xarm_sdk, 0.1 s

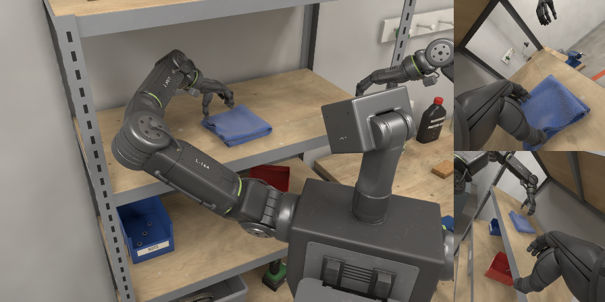R 451 26 1502, 1 21 -98, 4 98 21, 53, tips 12 6 104, 17 72 105, 3 72 105, -10 72 102, -23 74 92. L 373 429 1452, 14 -10 -98, -79 59 -17, 66, tips 12 0 104, 17 -79 105, 4 -79 105, -10 -79 103, -23 -77 91. Camera -602 44 2010, 78 29 -55, 34 -94 -1
right.set_servo_cartesian([450.8, 25.9, 1502.5, 167.8, 0.2, 177.8])
right.set_gripper_position(558)
right.move_thumb(12.4, 6.4, 104.2)
right.move_index(17.5, 71.8, 105.1)
right.move_middle(3.1, 71.9, 105.0)
right.move_ring(-10.2, 72.1, 102.0)
right.move_little(-22.9, 74.4, 91.8)
left.set_servo_cartesian([373.0, 428.5, 1452.0, -169.9, 0.1, -126.6])
left.set_gripper_position(700)
left.move_thumb(12.4, 0.2, 104.2)
left.move_index(17.4, -78.7, 105.2)
left.move_middle(3.6, -78.8, 105.1)
left.move_ring(-10.5, -79.0, 102.6)
left.move_little(-22.8, -77.4, 90.8)

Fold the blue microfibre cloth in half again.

right.set_servo_cartesian([450.6, 25.4, 1502.7, 167.8, 0.2, 177.8])
right.move_thumb(12.5, 6.3, 104.2)
right.move_index(17.5, 71.9, 105.1)
right.move_middle(3.1, 72.5, 105.0)
right.move_ring(-10.2, 72.2, 102.0)
right.move_little(-22.6, 74.2, 91.8)
left.set_servo_cartesian([372.9, 428.5, 1447.1, -169.9, 0.2, -126.6])
left.set_gripper_position(650)
left.move_thumb(12.4, -3.8, 104.2)
left.move_index(17.4, -75.7, 105.2)
left.move_middle(3.6, -75.8, 105.1)
left.move_ring(-10.5, -78.0, 102.6)
left.move_little(-22.8, -74.4, 91.8)
